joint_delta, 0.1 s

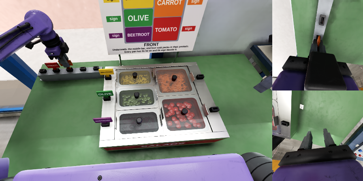R joints 122 102 85 118 30 156 -79, 338 -471 993, 0 0 -100, 50 -87 0, 40. L joints 98 47 81 75 -49 -108 -28, 597 315 887, 0 0 -100, -100 0 0, 8. Torso joints 655. Base. Head -4 58. Camera 119 -5 1357, 53 -4 -85, -7 -100 0

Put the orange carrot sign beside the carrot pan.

L508501500502505493504492 B500500500 E500500
